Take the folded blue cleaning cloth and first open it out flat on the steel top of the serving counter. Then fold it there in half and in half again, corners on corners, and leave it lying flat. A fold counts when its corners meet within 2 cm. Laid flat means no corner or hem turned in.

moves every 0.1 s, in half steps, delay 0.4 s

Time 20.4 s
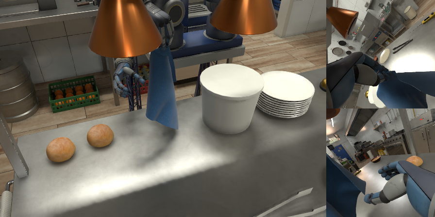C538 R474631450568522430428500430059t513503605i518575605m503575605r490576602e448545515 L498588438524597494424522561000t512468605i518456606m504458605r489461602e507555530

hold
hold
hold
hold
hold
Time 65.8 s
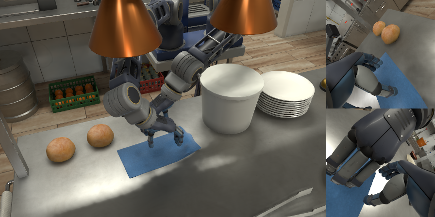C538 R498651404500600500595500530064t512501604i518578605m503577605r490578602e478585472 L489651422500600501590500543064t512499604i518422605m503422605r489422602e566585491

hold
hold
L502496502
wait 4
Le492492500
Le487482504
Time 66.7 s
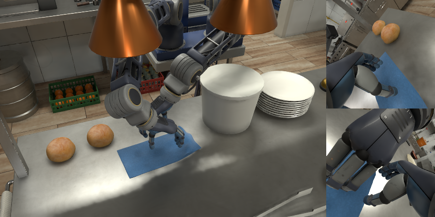C538 R498651404500600500595500530064t512501604i518578605m503577605r490578602e478586472 L489651422500600500590500544064t512499604i518422605m503422605r489422602e565587491

Le481476504
Le482478507
Le482480507
hold
hold
hold
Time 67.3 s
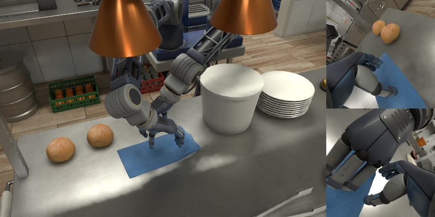C538 R498651404500600500595500530064t512501604i518578605m503577605r490578602e478586472 L489651422500600500590500544064t512499604i518422605m503422605r489422602e563583492

hold
R499520506 L500520502
R496542507500498500500 L500542502500502500500
R496550507 L500550502
R499544506 L500544502
R499536506 L502536502
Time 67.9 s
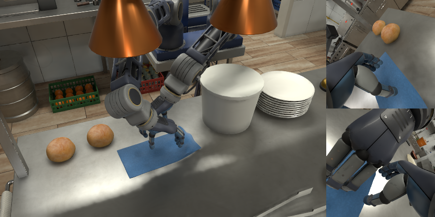C538 R498651404500600500595500530064t512501604i518578605m503577605r490578602e479586472 L489651422500600500590500544064t512499604i518422605m503422605r489422602e561580493

R499526504 L502526502
R500514502500500502500 L502514502498500502500
R502502502
L502498502500500500500
hold
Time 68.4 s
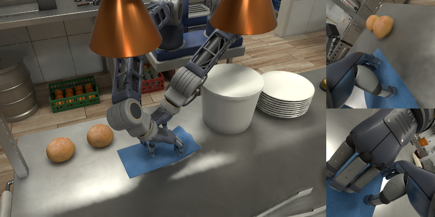C538 R497663405500600500595500531064t512501604i518578605m503577605r490578602e478592471 L489663422500600500590500543064t512499604i518422605m503422605r489422602e560588491

hold
hold
hold
Rm500501500
R504498503
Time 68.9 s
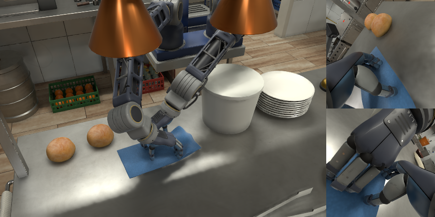C538 R497665405500600500595500531064t512501604i518578605m503577605r490578602e478593471 L489665422500600500590500543064t512499604i518422605m503422605r489422602e560589491

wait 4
R500500502 L500500502
L500502502
R502502502
L502500502
R500502502500502500500m499500500 L500502502
R500502502
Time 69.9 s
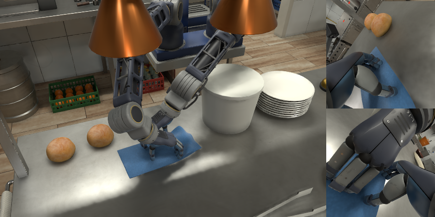C538 R497665405500600500595500531065t512501604i518578605m504578605r490578602e478593471 L489665422500600500590500543064t512499604i518422605m503422605r489422602e560589491

R500502502500500500500 L496502501
L494502501
L492502500
R500504502 L490504500
R496504501 L488504500
R490504498 L485504501m500497501
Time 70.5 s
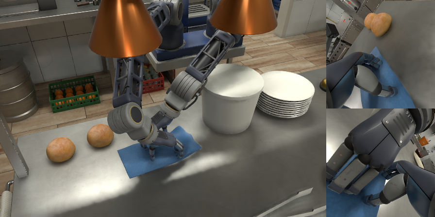C538 R497665405500600500595500530065t512501604i518578605m503578605r490578602e478593471 L489665422500600500590501543064t512499604i518422605m503423605r489422602e559590491

R484504497t500501501m500499501 L485504501t501499501
R482504498 L485504501
R478504498 L485504501m501496501
R478504498 L485504503t501498500
R478504498t500504500i500497500m500498500r500495500 L487504502
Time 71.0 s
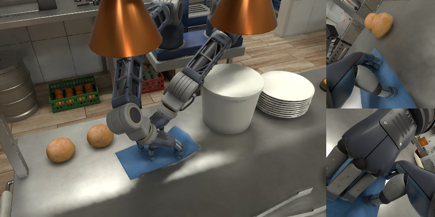C538 R497665404501600500595499530065t513501604i517578605m503578605r490578602e478595471 L486665421500600500590501543064t512500604i518422605m503424605r489422602e556591491

R482506500t501514500i500491501m500495500 L489506502t501498500m500496500
Rt501524498i500486500m500492500
Rt501520498m500492500r500497500
Rt500511498m500493500r500494500
R502506502t499506499i500491499m500491500r500488500
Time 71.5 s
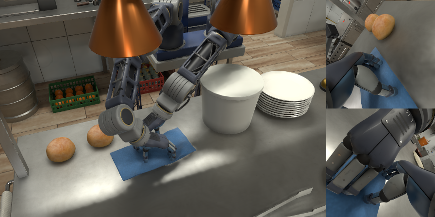C538 R491665403501600500595499530063t513503605i518577605m503579605r490577602e478601470 L483665420500600500590501543064t513499605i518422605m503423605r489422602e553593491

Rt499501499r500488500
Rt499499500i500494499m500494500r500491500 Lm501498501
Ri500497500m500497500r500494500
Rm500498500r500496500
hold
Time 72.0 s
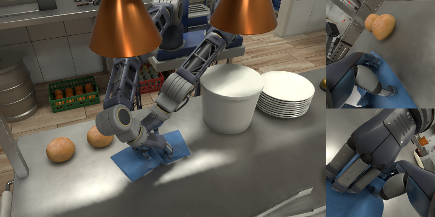C538 R490665403501600500595500530032t514521604i518565605m503567605r490568603e478602470 L482665420500600500590501543064t513498605i518422605m503422605r489422602e552594491

Rt499498500i500499500m500500501r500501500
R499506504t499496501i500502500m500502501r500505500 L499508506t499500500
Rt499495501i500503501m500503501r500507500 Lm501498500
R499508504t499503501i500496501m500496501r500494500 Lt500496500i500506500m500504500r500504500
Ri500496500r500494500
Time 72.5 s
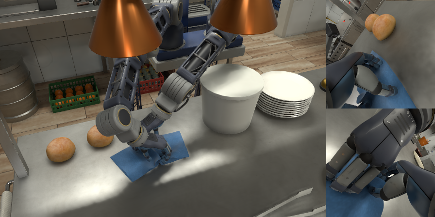C538 R490665403501600500595500530028t514520604i518561605m503561605r490557602e478603470 L482665420499600499590501543064t513498605i518422605m503422605r489422602e552594491

Rt499505500i500494500m500495500 L499510504t500495500m500505500r500504500
R499508504t499506500i500493500m500495500r500494499 Lt500495500i500505500m500505500r500505500
Rt499506500m500495500r500494500 Lt500495500i500506500m500505500
R501506504i500494500m500495500r500494500 Lt500494500m500505500r500505500
Rt499506499i500493499m500495500r500495500 Li500505500m500505500r500505500
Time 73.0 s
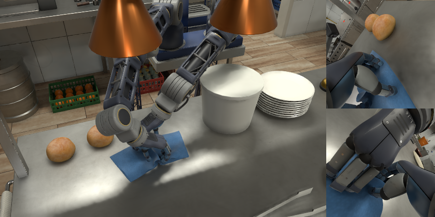C538 R490665403501600500595500530026t513520605i518559606m503558605r490555603e478602470 L482665420499600499590501543059t512497604i518427605m503424605r489426602e552594491

Rt500507499i500492499m500495500r500494500 L501508506t500494500i500505500m500505500r500505500
Rt500508499i500495499m500495500r500494500 Lt501494500i500505500r500505500
Rt500503499i500498499m500495500r500494500 Lt501499500i500505500m501504500r500505500
Rm500495500r500494499 Li500505500m501504500r500505500
Rm500494499r500494499 L501510504i500505500m500504500r500506500
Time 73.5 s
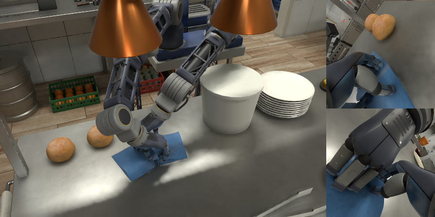C538 R490665403500600500595500530016t513524605i518552606m503551605r490548602e478602470 L482665420500600500590500543050t512494604i518433605m503431605r489433602e552594491

Li500504500m500504500r500506500
Rt500504499m500499500r500501500 Li500504500m500504500r500506500
Rt502521493i499490496m500496497r500503500 Li500504500r500506500
Rt504535484i499482492m501492495 Li500504500m500504500r500506500
R499506504t505540476i499478489m501489493 Li500504500r500506500
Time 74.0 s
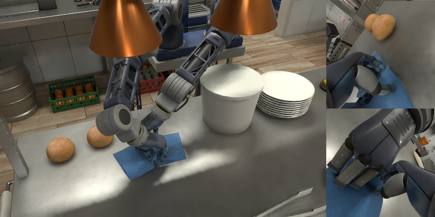C538 R490665403500600500595500530011t513524605i518550605m503545605r489540602e478602470 L482665420499600500590501543043t512493604i518440605m503436605r489441602e552594491

R501506504t505537477m501489494 Li500504501m500504501r500506500
Li500504501m500504501r500506500
Rt505536477m502488494r500499500 Li500504500r500506500
R501508504i499481490r500498500 Li500506500m500505500r500506499
Rt505536477m503487494 L501512506500500498500i500506500m500505500r500506499
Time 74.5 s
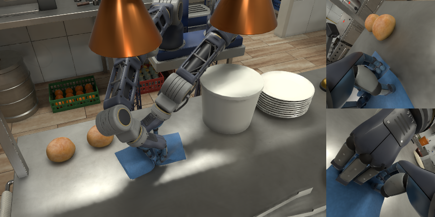C538 R490665403500600500595500530001t513531603i517545603m503544604r489542602e478602470 L482665420499600500590501543038t512493604i518445605m503441605r489450603e552594491

R501506504 L501510506i500505500m500505500r500506500
Li500506500m500505500
Rt505537477 Li500505499m500505500
Li500505499m500505500
Li500504499m500505500
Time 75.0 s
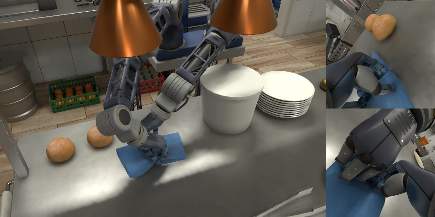C538 R490665403500600500595500530001t514531603i518545603m503544604r489540602e478602470 L482665420499600499590501543030t512493604i517453605m503448605r489459602e552594491

Ri498480490 Lm500504500
Lm500504500
Lm500504501
Rm502486493r500499500 Lm500504501
Rt505538476 Lt501481499i499505498m501501499
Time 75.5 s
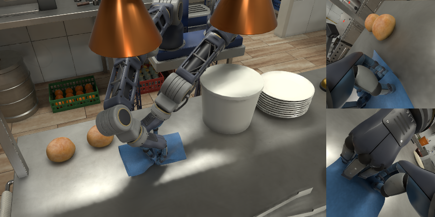C538 R490665403500600500595500530001t514531603i518545604m503544604r489540602e478602470 L482666420500600499590500543023t512493604i517460605m503455605r489462603e552594491

Lt503464493i498514493m501505497
R499506504i498480489 Lt505451482i497521487m501509494
Lt506457480i497519487m501512494
Lt505462481i497519487m501509496
Lm500509496
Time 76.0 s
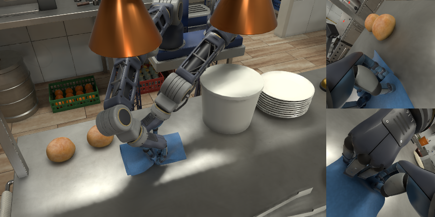C538 R490665403500600500595500530001t514531604i518544604m503543605r489539602e478602470 L482665420500600499590500543016t512489604i517464603m503459604r489462603e552594491

Lt505462480m501509496
L501510504t506462479
Lm501510495
Lt506461479
hold
hold
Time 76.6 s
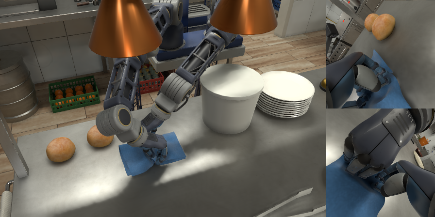C538 R490665403500600500595500530001t514531604i518544604m503543605r489539602e478602470 L482666420500600499590500543000t513475603i517464603m504465603r489462603e552594491

R499490504 L501494504
R499472504 L501476506
R502458502 L501460504
R503452505r500499500 L503452505
R507446505 L507446505
R511440506 L511442506
R515436507 L515436507
R517434509 L517434509
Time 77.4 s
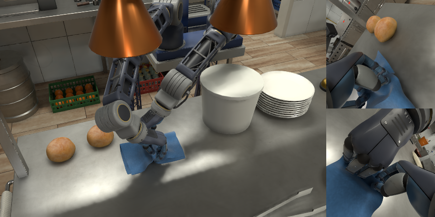C538 R490661403500600500595500530000t514531604i518545604m503544605r489539602e478598470 L482661420500600500590500543000t513474603i517463603m504464604r489462603e552590491

R517434509 L517434509
R515440507 L515440507
R511462504 L509462504
L503486505
hold
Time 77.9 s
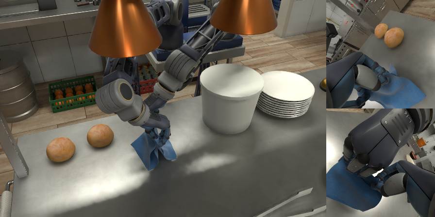C538 R493645404500600500595500530000t514531604i518545604m503544605r489538602e477585472 L485646421500600500590500543000t513474603i517463604m504464604r489462603e556579493

R499498504
hold
hold
hold
hold
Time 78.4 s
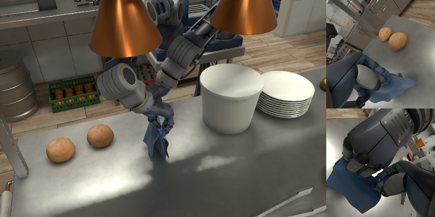C538 R495637404500600500595500530000t514531604i518545604m503544605r489538602e478580473 L487637422500600500590500543000t513474603i517463604m504464604r489462603e558574495

hold
hold
L499498504
hold
hold
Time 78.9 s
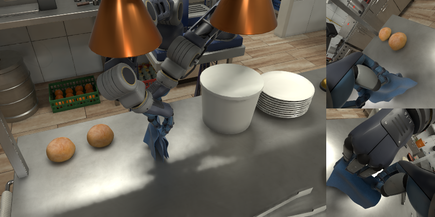C538 R495637405500600500595500530000t514531604i518545604m503544605r489538602e478579474 L487638422500600500590500543000t513474603i517463604m504464604r489462603e558574495

hold
hold
Rt504538477i498479489
Rt503533482i499483492m501490495r500504501
Rt500512495i500500499m501505499r499513501
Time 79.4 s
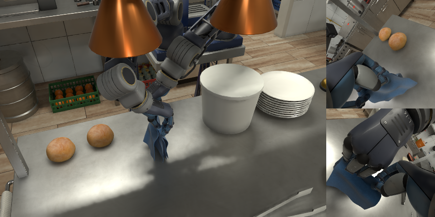C538 R495637405500600500595500530000t514531604i518545604m503544605r489538602e478579474 L487638422500600500590500543000t513474603i517463604m504464604r489462603e558574495

R502496502t499486501i500518501m500521500r497529502
Rt498477501i501521500r500526499
Rt498474500i500521499m502518499 Lm501510493
Rt499485500i500511500m501510500r502507498
Rt500496500i500503500m501505500
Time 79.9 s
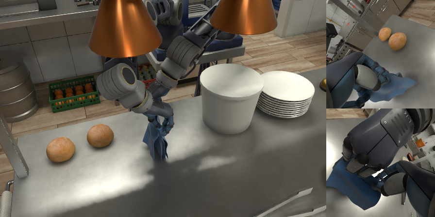C538 R495637405500600500595500530001t514532604i517547605m501545605r489542603e478579474 L487638422500600500590500543000t513474603i517463604m504464604r489462603e558574495

hold
hold
hold
hold
hold
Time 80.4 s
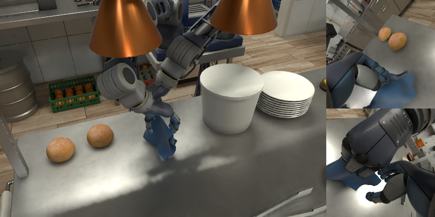C538 R495637404500600500595500530048t512509604i518570605m503568605r489568602e478580474 L487638422500600500590500543000t513474603i517463604m504465604r489462603e558574495

hold
R500496502
hold
R502496502
hold
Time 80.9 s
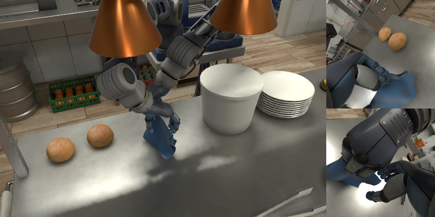C538 R495637404500600500595500530046t513510605i518569605m503569605r489569602e478580474 L487638422500600500590500543000t513474603i517463604m504465604r489462603e558574495

hold
hold
R499496504
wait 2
R502496502
hold
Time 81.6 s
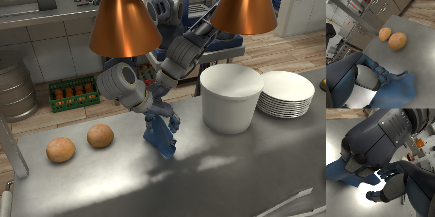C538 R495636404500600500595500530046t513510605i518569605m503569605r489569602e478580473 L487638422500600500590500543000t513474603i517463604m504465604r489462603e558574495

hold
R501496504 L502496502
R503486505 L502486502500506500500
R503474505 L504476503500514500500
R506468503 L506470503500518500500
R506468503 L505470505500518500500
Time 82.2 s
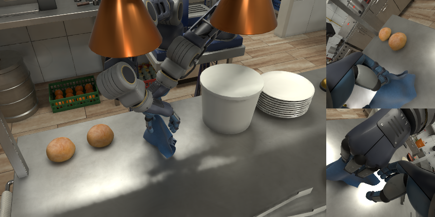C538 R495636404500600500595500530046t513510605i518569605m503569605r489569602e478580473 L487638422500600500590500543000t513474603i517463604m504465604r489462603e558574495

R505468505 L505470505500516500500
R505470505 L506472503500516500500
R503480505 L504482503
L501494504500504500500
hold
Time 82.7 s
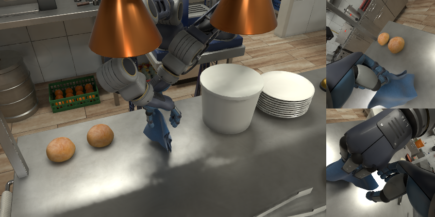C538 R496630405500600500595500530046t513510605i518569605m503569605r489569602e479577474 L488632422500600500595500532000t513474603i517463604m504465604r489462603e558575495

R502498502
hold
hold
hold
hold
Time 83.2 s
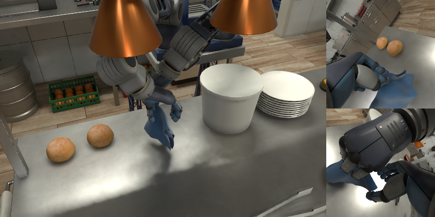C538 R497626405500600500595500530046t513510605i518569605m503569605r489569602e479575475 L488629422500600500597500525000t513474603i518463604m504465604r489462603e557576494

hold
hold
hold
hold
hold
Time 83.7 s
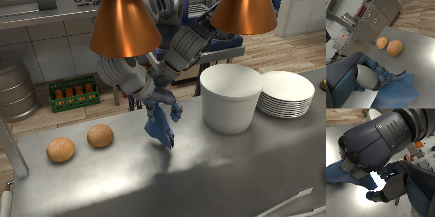C538 R497626405500600500595500530046t513510605i518569605m503569605r489569602e479575475 L488629422500600500597500525000t513474603i518463604m504465604r489462603e557576494

hold
hold
hold
hold
hold
R505510505t500502500i500498500m500498500r500498500
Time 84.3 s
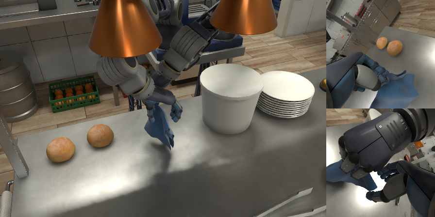C538 R497626405500600500595500530046t513510605i518569605m503569605r489569602e479575475 L488629422500600500597500525000t513474603i518463604m504465604r489462603e557576494

R509522506500502500500t500508499i500496500r500494500
R509526506t500505500i500495500m500495500r500495500
R505524505t500505500i500495500m500495500r500495500
R501522504t500504500i500495500m500495500r500495500
R499516504t500504500i500495500m500495500r500495500
R499508504t500504500i500495500m500495500r500495500
R500502502t500504500i500495500m500495500r500495500
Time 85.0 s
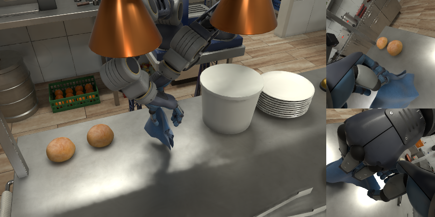C538 R498631405500600500596500530037t513515604i518565605m504565605r489564602e479575475 L488629422500600500597500525000t513474603i518463604m504465604r489462603e557576494

Rt500504500i500495500m500495500r500495500
R502498502t500505500i500495500m500495500r500495500
Rt500505500i500495500m500495500r500495500
Rt500505500i500495500m500495500r500495500
Rt500505500i500495500m500495500r500495500
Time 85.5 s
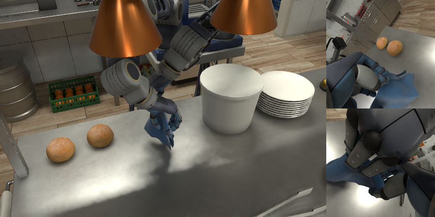C538 R498635406500600500596500530024t513521605i518557605m504558605r489556602e478576475 L488629422500600500597500525000t513474603i518463604m504464604r489462603e557576494

Rt500505500i500495500m500495500r500495500
Rt500505500i500495500m500495500r500495500
Rt500505500i500495500m500495500r500494500
Rt500506500i500494500m500495500r500494500
Rt500507499i500493499m500494499r500494500
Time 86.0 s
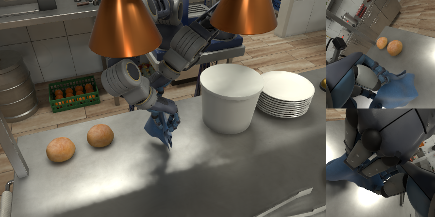C538 R498635406500600500596500530010t513527605i518550605m504550605r489549602e478576475 L488629422500600500597500525000t513474603i518463604m504464604r489462603e557576494

Rt500508499i500492498m500494499r500495499
Rt500504499i499495499m500493499
Rt501518494i498489496m500495497
Rt503535484i497480491m501491494
Rt506547471i497473485m501487491
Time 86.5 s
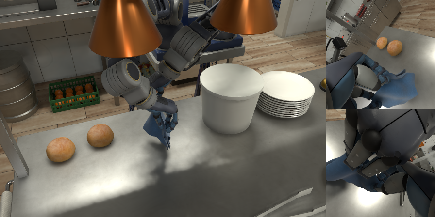C538 R498635406500600500596500530004t513529606i518546607m503544606r489541603e478576475 L488629422500600500597500525000t513474603i518463604m504464604r489462603e557576494

Rt507548470i497472484
Rm501485491
Rt506546470
R502496502 L504498503
R507492504500502500500m502485491 L511500504
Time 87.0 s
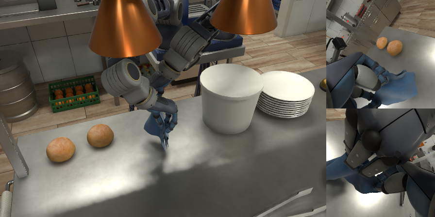C538 R498635406500600500596500530001t513530606i518544606m504543606r489540602e478576475 L488629422500600500597500525000t513474603i518463604m504464604r489462603e557576494

R514490503500506500500 L519504508
R518488502500506500500 L525506509500502500500
R518488502500506500500 L525506507
R516488503498506500500 L525506507500502500500
R514488503498506500500 L521506508
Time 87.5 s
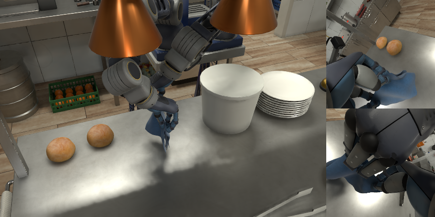C538 R499634406500600500596500528001t513531606i518545606m502543606r489540602e479575475 L490629423500600500597500525000t513474603i518463604m504464604r489462603e559576494

Rr501498500 L513502507
hold
hold
hold
hold
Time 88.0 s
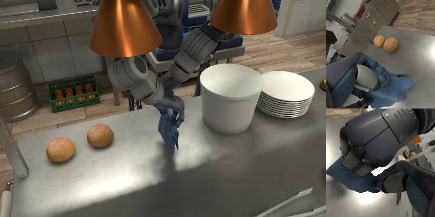C538 R503632405500600500597500523000t513531606i518545606m503543606r489540602e479571476 L496631424500600500597500523000t513474603i518463604m504464604r489462603e565574495

hold
L502498502
hold
hold
hold
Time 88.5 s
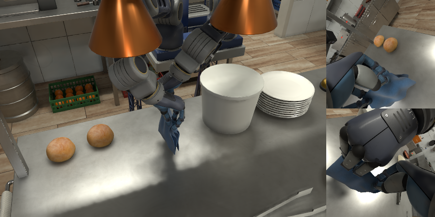C538 R503632405500600500597500523000t513531606i518545606m503543606r489539603e479571476 L496631424500600500597500523000t513474603i518463604m504464604r489462603e566574495

hold
hold
hold
hold
R528500503500514498500 L538502505501514496500
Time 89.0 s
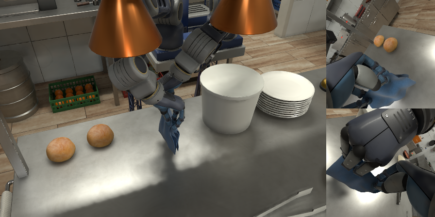C538 R503632405500600500597500523000t513531606i518545606m503543606r489539603e479571476 L496631424500600500597500523000t513474603i518463604m504464604r489462603e566574495

R556504507501528494500 L573506510500528492500
R566504509501532494500 L589506512500534490500
R562504508501530494500 L583506512500534490500
R556506505500526492500 L574508508502526490500
R548508503500520490500 L562508506502518492500
R538510501500510490500 L546510503499510494500
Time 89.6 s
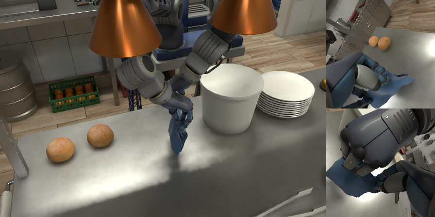C538 R511633406503600500599497510000t513531606i518545606m503543606r489539603e480567478 L506632425504600500599496510000t513474603i518463604m504464604r489462603e570575495

R528512501498504491500 L530512502499504494500
R508514502498500491500 L510514502499502494500e501512496
R489516504500500492500 L493516503499500494500
R471518504500500492500 L473518505
R456518508500500492500 L454520507501500496500
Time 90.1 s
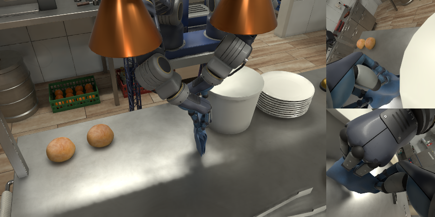C538 R524635406510599500599490492000t513531606i518545606m503543606r489539603e481562480 L523635426511599499599489492000t513474603i518463604m504464604r489462603e577576495

R444520507500500492500 L444520507
R437520508498500491500 L439520508499500496500
R435524508498500491500 L437524508
R433528509500500492500 L433528509498500498500
R433534507500500492500 L435534508498500498500
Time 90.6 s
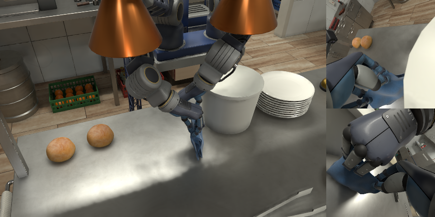C538 R518640407518598499598482492000t513532606i518545606m503543606r489539603e475566480 L517641427515599499598485492000t513474603i518463604m504464604r489462603e573579494

R435536508500500492500 L435536508
R439538508 L439538508500500498500
R444536507 L446536508
R450534506 L452534507
R454532505 L454532507498500500500
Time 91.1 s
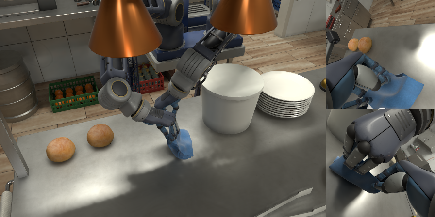C538 R500649408526597498596474492000t513532606i518545606m503543606r489539603e464573481 L500649428518598498598482492000t513474603i518463604m504464604r489462603e560584492

R462528507 L460528506
R466524506 L466524506
R471518504 L471520504
R475516505 L475516505
R485508503 L487510506
